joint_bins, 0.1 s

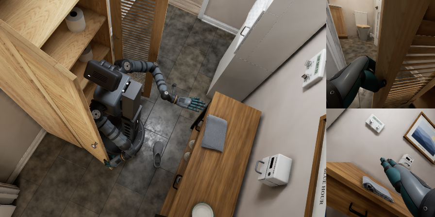R joints -43 43 -128 109 19 -57 -74, -479 -200 899, -76 -5 -64, -64 -4 77, 30, tips 56 104 74, 27 143 96, 4 153 102, -17 144 98, -40 123 85. L joints -61 11 -14 57 -120 -69 -127, -50 314 534, 72 1 -70, -11 -99 -13, 14, tips 15 -29 125, 21 -58 126, 4 -59 126, -13 -58 122, -28 -54 109. Torso joints 604. Camera -346 549 2402, 4 -39 -92, -91 -39 13

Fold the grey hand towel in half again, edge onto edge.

128 128 128 128 128 128 128 79 128 128 128 128 128 128 128 128 128 128 128 128 128 128 128 130 128 122 127 135 124 126 1 128 128 128 128 128 128 128 128 128 128 128 128 128 128 128 128
